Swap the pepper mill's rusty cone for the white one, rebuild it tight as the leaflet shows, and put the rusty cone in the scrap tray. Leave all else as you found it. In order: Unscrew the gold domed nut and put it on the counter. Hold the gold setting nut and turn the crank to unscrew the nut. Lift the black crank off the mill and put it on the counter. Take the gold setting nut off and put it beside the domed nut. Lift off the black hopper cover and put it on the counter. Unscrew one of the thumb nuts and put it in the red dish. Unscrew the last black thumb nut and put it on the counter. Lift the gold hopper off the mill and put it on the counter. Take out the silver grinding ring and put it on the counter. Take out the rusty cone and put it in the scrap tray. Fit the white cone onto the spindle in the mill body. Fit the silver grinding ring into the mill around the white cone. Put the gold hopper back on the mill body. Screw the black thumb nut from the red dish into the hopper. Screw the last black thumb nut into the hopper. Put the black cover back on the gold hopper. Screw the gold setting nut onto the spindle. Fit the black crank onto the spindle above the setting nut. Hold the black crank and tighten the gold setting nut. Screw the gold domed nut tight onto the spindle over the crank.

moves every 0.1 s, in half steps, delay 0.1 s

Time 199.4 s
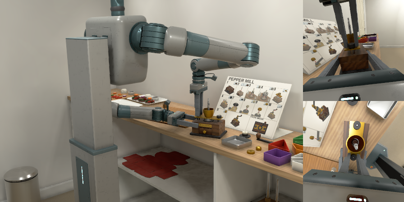C513 R559627716500600500447500415024e603541646 L563638714587509451451500413100e420618754

hold
R498498497500492500500
R498498497499454498500
R498498497500412500500
R498498497500376500500e502468512
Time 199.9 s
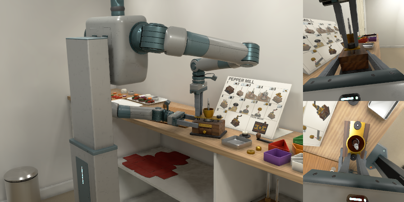C513 R559627716500600500452500412023e603540646 L563638714587509451451500413100e420618754

R498498497500358500500e503462514 Le502500503
R497498495500352500500e503460514
R497498495500350500500e502464515
R497498495500348500500e501466513
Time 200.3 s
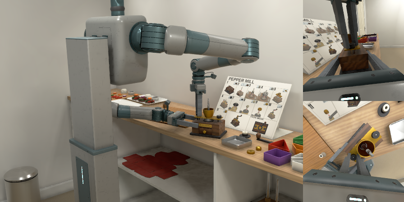C513 R559627717500600500519500402023e603535648 L563638714587509452451500413100e420618754

R499498494500348500500e501466513 Le503500501
R498498492500348500500e501466511
R498498492500348500500e500468512
R500498491499348498500e500468512 Le502500503
